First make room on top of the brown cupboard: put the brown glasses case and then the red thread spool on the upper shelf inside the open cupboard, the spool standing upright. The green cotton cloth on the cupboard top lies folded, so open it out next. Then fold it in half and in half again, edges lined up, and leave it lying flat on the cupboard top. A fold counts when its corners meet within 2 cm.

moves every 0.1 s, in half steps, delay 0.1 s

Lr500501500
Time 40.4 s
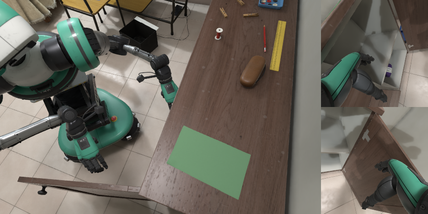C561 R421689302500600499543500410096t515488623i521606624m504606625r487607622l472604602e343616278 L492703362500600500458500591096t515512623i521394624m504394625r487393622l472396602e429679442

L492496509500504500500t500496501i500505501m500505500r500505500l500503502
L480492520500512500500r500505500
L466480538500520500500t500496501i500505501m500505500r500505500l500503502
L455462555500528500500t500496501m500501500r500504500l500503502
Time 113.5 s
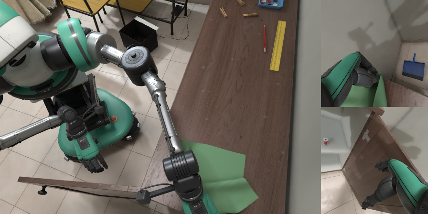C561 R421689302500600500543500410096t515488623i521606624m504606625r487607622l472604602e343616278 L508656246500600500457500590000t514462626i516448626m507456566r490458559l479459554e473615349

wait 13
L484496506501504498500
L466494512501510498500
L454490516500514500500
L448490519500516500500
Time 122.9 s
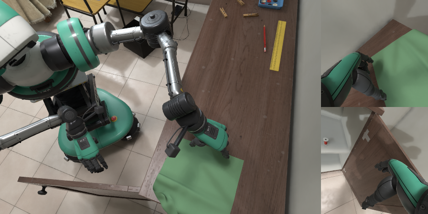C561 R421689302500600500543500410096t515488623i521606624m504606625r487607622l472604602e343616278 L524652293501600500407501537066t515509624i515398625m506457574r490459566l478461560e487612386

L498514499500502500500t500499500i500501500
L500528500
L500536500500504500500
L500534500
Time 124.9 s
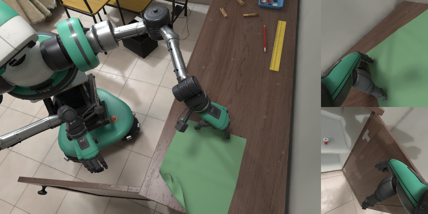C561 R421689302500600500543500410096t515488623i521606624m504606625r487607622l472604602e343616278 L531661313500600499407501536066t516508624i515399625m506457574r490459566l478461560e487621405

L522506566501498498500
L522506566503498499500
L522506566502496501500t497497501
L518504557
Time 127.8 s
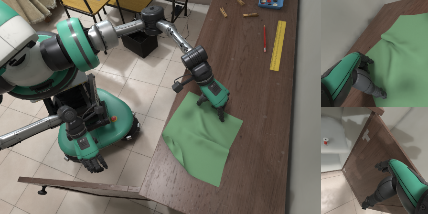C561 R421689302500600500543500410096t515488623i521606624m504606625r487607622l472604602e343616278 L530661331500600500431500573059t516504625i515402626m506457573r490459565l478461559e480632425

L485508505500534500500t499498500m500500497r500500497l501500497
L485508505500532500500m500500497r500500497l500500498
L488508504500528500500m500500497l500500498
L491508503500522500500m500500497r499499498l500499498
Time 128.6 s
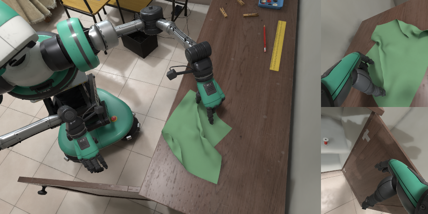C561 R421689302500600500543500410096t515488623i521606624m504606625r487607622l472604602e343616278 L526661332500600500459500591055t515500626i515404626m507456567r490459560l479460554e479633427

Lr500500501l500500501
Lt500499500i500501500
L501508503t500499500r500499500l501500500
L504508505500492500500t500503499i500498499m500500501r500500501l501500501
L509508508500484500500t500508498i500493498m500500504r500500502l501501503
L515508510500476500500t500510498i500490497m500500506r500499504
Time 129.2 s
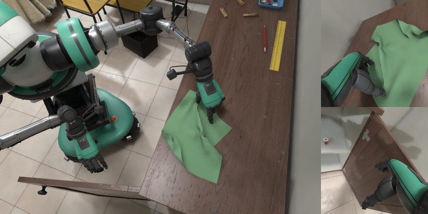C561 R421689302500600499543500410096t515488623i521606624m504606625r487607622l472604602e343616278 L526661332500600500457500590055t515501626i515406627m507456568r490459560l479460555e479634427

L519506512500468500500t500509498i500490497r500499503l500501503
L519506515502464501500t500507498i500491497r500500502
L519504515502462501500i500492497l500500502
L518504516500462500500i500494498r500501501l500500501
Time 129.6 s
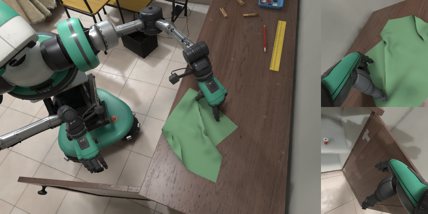C561 R421689302500600500543500410096t515488623i521606624m504606625r487607622l472604602e343616278 L530661335500600500436500577070t515511623i515397624m507456574r490458564l479461559e479634427

L519502519500462500500i500495498
L516502522500462500500i500495498r500501501
L515502524500462500500
L513500528500464500500t500499500i500498499
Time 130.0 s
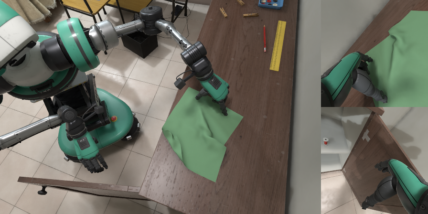C561 R421689302500600499543500410096t515488623i521606624m504606625r487607622l472604602e343616278 L534662339500600500417500555074t516514622i515394623m507456574r490459566l478461560e479635428

L510500528501468498500t499499500
L508502524501476498500t499499500
L505502518500484500500t499498500i500498499e500492504
L502502508502492501500i499499499e499492502
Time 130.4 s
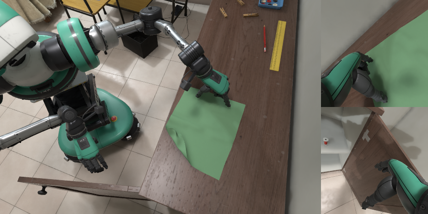C561 R421689302500600499543500410096t515488623i521606624m504606625r487607622l472604602e343616278 L536662344500600500407500538073t515513622i515395624m507456574r490460566l478461560e478635429

hold
L502502501t500498500
L501502503500500500500t500499501
Li500497499
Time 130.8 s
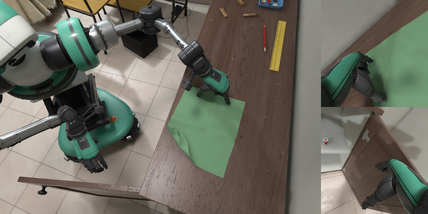C561 R421689302500600499543500410096t515488623i521606624m504606625r487607622l472604602e343615278 L536661345500600500406500534070t515511622i515396624m507456574r490460566l478461560e478634429

L500502500t500500501
hold
hold
Li501500500
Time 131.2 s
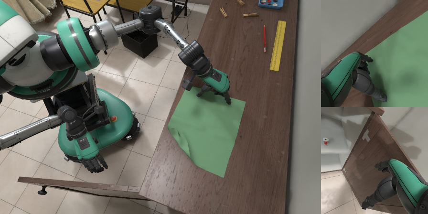C561 R421689302500600500543500410096t515488623i521606624m504606625r487607622l472604602e343615278 L536661345500600500406500534071t515511623i515394624m507456574r490460566l478461560e478634429

hold
L498492499t501500500
L495476497500504500500
L492460490500512500500t500496501i499504501
L486458484500522500500t500490501i499509501
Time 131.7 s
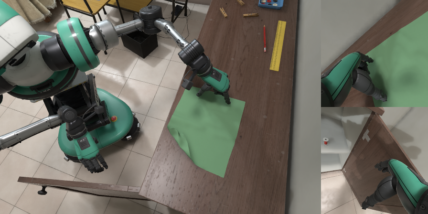C561 R422689302500600500543500410096t515488623i521606624m504606625r487607622l472604602e343615278 L535658344500600500407500536069t515511623i516397625m507456574r490460566l478461560e479634428

L481466481500530500500t500486501i500511500
L481476478500536500500t500488500
L481484478498536499500t499490500i500503498
L481488478498536499500t500496499i500506499
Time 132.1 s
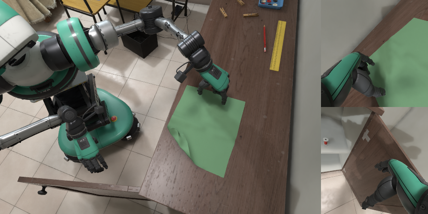C561 R421689302500600499543500410096t515488623i521606624m504606625r487607622l472604602e343615278 L532652340500600501416500554049t515497625i515410626m507456574r490460566l478461560e479633427

L478490479500536500500t500495500i500505500
L479490477500536500500i500505500
L481490478500536500500t500495500i500504500l501500499
L481490478499536502500t500499500i500502500l501500500
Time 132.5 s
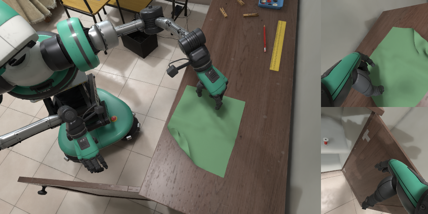C561 R421689302500600499543500410096t515488623i521606624m504606625r487607622l472604602e343615278 L528650336501600501433500575040t515491624i515415625m507456574r490460566l478461560e480633426

L480490480499536502500t500498500i500504500
L480492480500536500500t500501500i500499500
L481492478500536500500
L481494478500534500500
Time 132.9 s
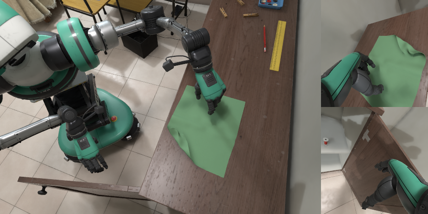C561 R421689302500600499543500410096t515488623i521606624m504606625r487607622l472604602e343615278 L523648331500600501456500590036t515488624i515419625m507456574r490460566l479461560e481631424

L480494480500534500500
L480496480500536500500
L480496480499536502500
L478496479497536501500
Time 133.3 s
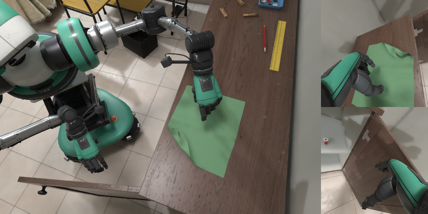C561 R421689302500600499543500410096t515488623i521606624m504606625r487607622l472604602e343615278 L519647326500600501482499598038t515489624i515417625m507456574r490460566l479461560e483628421

L478496479500536500500
L480498480500536500500
L480500480500536500500
L480500480500534500500
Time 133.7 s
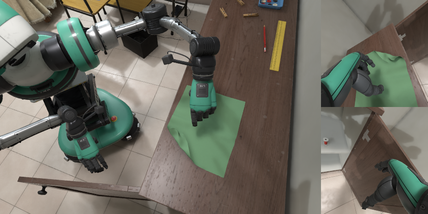C561 R421689302500600499543500410096t515488623i521606624m504606625r487607622l472604602e343615278 L514646321500600500513500599038t515489624i515417625m507456574r490460566l479461560e485623415

L478500479500534500500
L478500479500536500500e509486470
L480500480499536502500e509488468
L480500480499534502500e507490467
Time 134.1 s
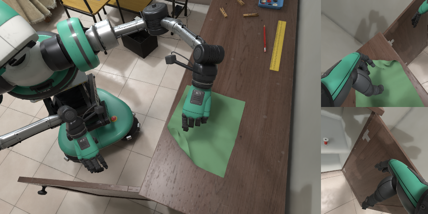C561 R421689302500600499543500410096t515488623i521606624m504606625r487607622l472604602e343616278 L510647317501600500536499593038t515489624i515417625m507456574r490460566l479461560e486621410

L483498482500528500500
L489500488500520500500
L493500493500512500500
hold
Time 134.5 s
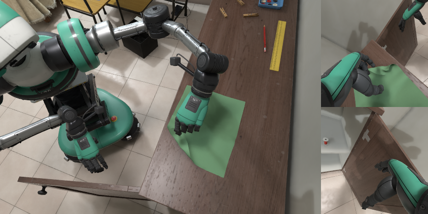C561 R421689302500600499543500410096t515488623i521606624m504606625r487607622l472604602e343616278 L506647313500600500556500583038t515489624i515417625m507456574r490460566l479461560e487618403

hold
hold
L499502494500506500500t500495500i500505500
L500506486500514500500t500496500i500504500
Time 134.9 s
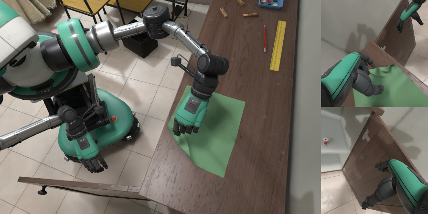C561 R421689302500600499543500410096t515488623i521606624m504606625r487607622l472604602e343616278 L506647313500600500557500582038t515489624i515417625m507456574r490460566l479461560e487618402

L499510476500522500500t500499500i500502500
L497512467498528499500t500499500i500502500
L497516465500532500500t500495500i500506500m500500498r500500498l500500498
L498516463500532500500t500499500i500501500m499500500r500500501l499500500
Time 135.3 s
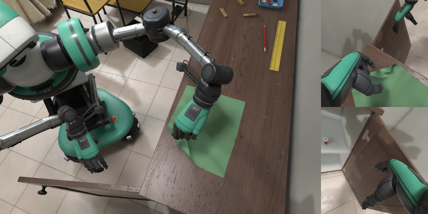C561 R421689302500600499543500410096t515488623i521606624m504606625r487607622l472604602e343616278 L506649308500600500569500572033t515486624i515420625m507456574r490460566l479461560e487616395

L497520467500528500500t500495500i500505500m500500499r500500499l500500499
L497524475498524499500t500501500i500498500m500500501r500500501l500500501
L499528483498514499500m500500501
L499532490
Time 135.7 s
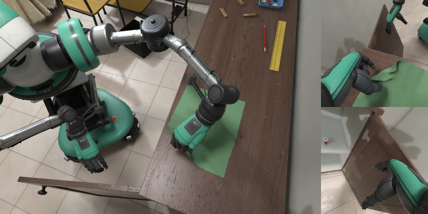C561 R421689302500600499543500410096t515488623i521606624m504606625r487607622l472604602e343616278 L505653301499600500583501556027t515482624i515425625m506456573r490460565l479461559e487614383

L499530497500502500500
L498526499
L499516497
hold
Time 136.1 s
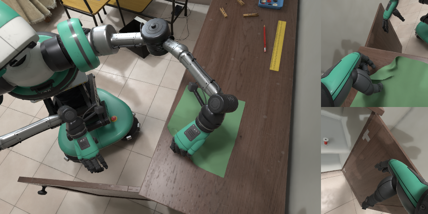C561 R421689302500600499543500410096t515488623i521606624m504606625r487607622l472604602e343616278 L505660299499600500585501553030t515484624i515422625m506456574r490460566l478461559e487616381

hold
Lt500497500i500502500
Lt500495500i500505500
hold
Lt500495500i500505500
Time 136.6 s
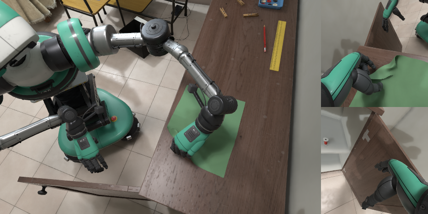C561 R421689302500600500543500410096t515488623i521606624m504606625r487607622l472604602e343616278 L505661299500600500585501553026t515482624i515425625m506456574r490460566l478461559e487616381

Lt500496500i500505500
Lt500496500
Lt500495500i500505500
Lt500495500i500505500
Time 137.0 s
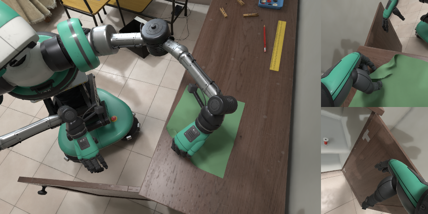C561 R421689302500600500543500410096t515488623i521606624m504606625r487607622l472604602e343616278 L505661299500600500585501553020t515478625i516430625m506457574r490460566l478461559e487616381

Lt500495500
Lt500495500i500505500
Lt500494500i500505500
Lt500494500i500505500
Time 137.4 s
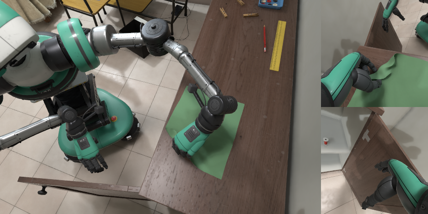C561 R421689302500600499543500410096t515488623i521606624m504606625r487607622l472604602e343616278 L505661299500600500585501553011t515473625i516437626m506457574r490460566l478461559e487616381

Lt500494500i500505500
Lt500494500i500505500
Lt500494500i501506500
Lt500493499i501506500
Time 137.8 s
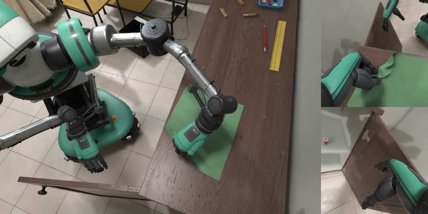C561 R421689302500600499543500410096t515488623i521606624m504606625r487607622l472604602e343616278 L505661299500600500585501553003t515467625i516442626m506456574r490460566l478461559e487616381

Lt500493499i501506500
Lt500493499i501506499
Li501506498
Lt500494500i501506498
Lt500497499i500503499
